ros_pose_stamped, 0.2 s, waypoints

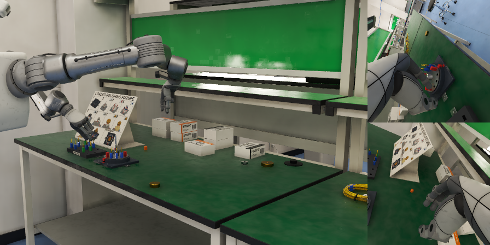R 661 -395 242, -5 8 -100, 75 66 2, 40, tips 14 23 134, 26 79 135, 7 79 135, -11 43 71. L 495 -73 105, 45 -24 -86, 33 94 -9, 11, tips 15 -32 135, 17 -70 136, 7 -47 80, -11 -43 71. Base. Camera -944 -1372 515, 86 47 -18, 48 -88 0
right_pose: {position: {x: 0.6608, y: -0.3955, z: 0.2422}, orientation: {x: -0.409, y: -0.911, z: -0.028, w: 0.038}}
right_gripper: {position: 0.0398}
right_thumb: {thumb_x: 0.0140, thumb_y: 0.0227, thumb_z: 0.1338}
right_index: {index_x: 0.0259, index_y: 0.0788, index_z: 0.1354}
right_middle: {middle_x: 0.0068, middle_y: 0.0786, middle_z: 0.1349}
right_ring: {ring_x: -0.0107, ring_y: 0.0434, ring_z: 0.0712}
left_pose: {position: {x: 0.4954, y: -0.0727, z: 0.1046}, orientation: {x: 0.150, y: 0.953, z: -0.085, w: 0.250}}
left_gripper: {position: 0.0108}
left_thumb: {thumb_x: 0.0154, thumb_y: -0.0315, thumb_z: 0.1345}
left_index: {index_x: 0.0166, index_y: -0.0699, index_z: 0.1355}
left_middle: {middle_x: 0.0071, middle_y: -0.0471, middle_z: 0.0796}
left_ring: {ring_x: -0.0106, ring_y: -0.0432, ring_z: 0.0711}
base: {forward: 0.0000, left: 0.0000, turn_left: 0.000}

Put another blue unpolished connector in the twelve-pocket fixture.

right_pose: {position: {x: 0.6611, y: -0.3959, z: 0.2423}, orientation: {x: -0.409, y: -0.911, z: -0.027, w: 0.037}}
right_gripper: {position: 0.0402}
right_thumb: {thumb_x: 0.0142, thumb_y: 0.0221, thumb_z: 0.1333}
right_index: {index_x: 0.0260, index_y: 0.0785, index_z: 0.1350}
right_middle: {middle_x: 0.0068, middle_y: 0.0783, middle_z: 0.1349}
right_ring: {ring_x: -0.0107, ring_y: 0.0434, ring_z: 0.0700}
left_pose: {position: {x: 0.5215, y: -0.0274, z: 0.0937}, orientation: {x: 0.147, y: 0.953, z: -0.083, w: 0.250}}
left_gripper: {position: 0.0114}
left_thumb: {thumb_x: 0.0150, thumb_y: -0.0318, thumb_z: 0.1343}
left_index: {index_x: 0.0162, index_y: -0.0705, index_z: 0.1355}
left_middle: {middle_x: 0.0069, middle_y: -0.0474, middle_z: 0.0795}
left_ring: {ring_x: -0.0106, ring_y: -0.0435, ring_z: 0.0706}
